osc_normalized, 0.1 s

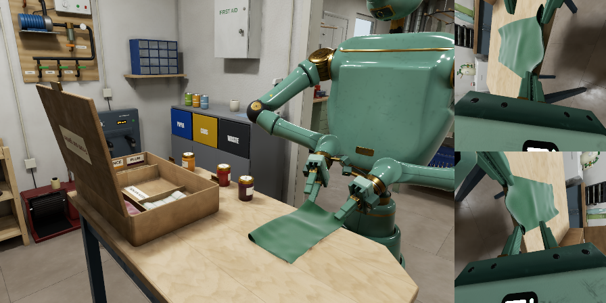R 384 -53 48, 80 24 -55, 56 0 83, 38. L 387 49 16, 81 -24 -54, -56 0 -83, 2. Base. Camera 1131 365 438, -66 -69 -30, -73 68 1

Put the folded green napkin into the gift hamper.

[0.010, 0.001, -0.004, 0.000, 0.000, 0.000, 0.27, 0.000, 0.000, 0.000, 0.000, 0.000, 0.000, 0.97, 0.000, 0.000, 0.000]
